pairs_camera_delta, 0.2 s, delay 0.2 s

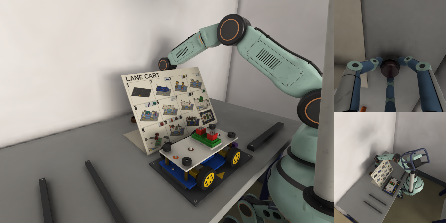R 5 -10 941, 1 93 37, -28 -35 89, 37, tips 0 -27 146, 23 14 146, -22 12 146. Base. Camera 360, 0 -93 -37

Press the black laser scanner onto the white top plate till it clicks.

position x=+0 y=-87 z=-35 rotation rx=+0.0 ry=+0.4 rz=+0.2 grip=-15 thumb thumb_x=+0 thumb_y=+28 thumb_z=-14 index index_x=-34 index_y=-21 index_z=-24 middle middle_x=+33 middle_y=-19 middle_z=-23
